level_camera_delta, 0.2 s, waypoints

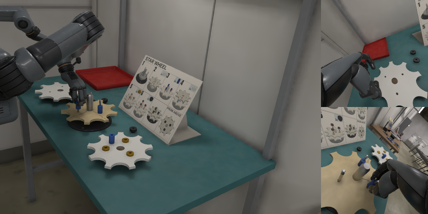R -309 571 1251, 0 100 -1, 73 -1 -68, 14, tips 17 32 123, 25 63 124, 6 62 124, -13 41 58. L -518 472 1533, 12 99 -7, -53 1 -85, 21, tips 17 -20 108, 26 -72 109, 6 -44 75, -13 -41 67. Base. Camera 1539, 4 41 91, 100 -9 0

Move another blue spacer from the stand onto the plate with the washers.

R500466500501500500486t501508498i500497499m500496498r500500500 L499500500500500500501t500500500i500499500m500500499r500500500 B500500500
